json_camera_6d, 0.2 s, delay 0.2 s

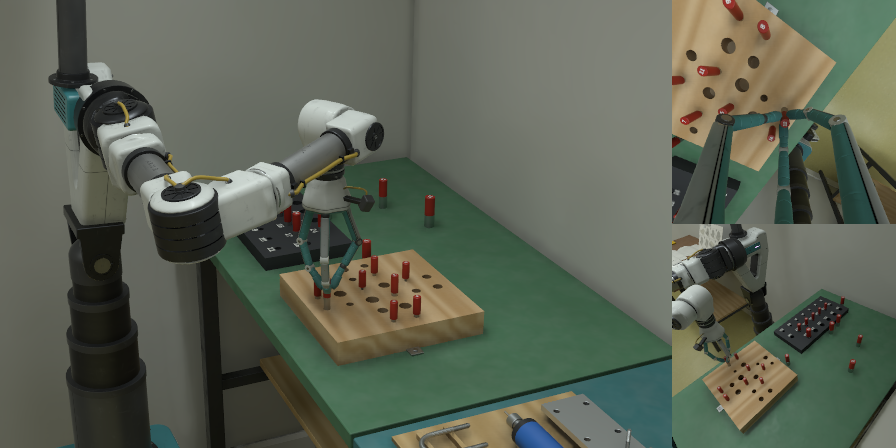R -15 106 1918, 0 93 37, -91 16 -39, 8, tips 0 -10 198, 10 5 199, -10 5 199. Base. Camera 1819, 0 -92 -40
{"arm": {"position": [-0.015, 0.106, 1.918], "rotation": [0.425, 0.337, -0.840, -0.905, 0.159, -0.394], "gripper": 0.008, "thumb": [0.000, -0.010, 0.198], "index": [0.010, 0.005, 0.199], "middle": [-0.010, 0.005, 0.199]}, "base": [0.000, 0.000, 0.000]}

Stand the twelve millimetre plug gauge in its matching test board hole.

{"arm": {"position": [-0.015, 0.114, 1.922], "rotation": [0.425, 0.337, -0.840, -0.905, 0.159, -0.394], "gripper": 0.000, "thumb": [0.000, -0.002, 0.195], "index": [-0.009, -0.003, 0.191], "middle": [0.008, -0.002, 0.192]}, "base": [0.000, 0.000, 0.000]}
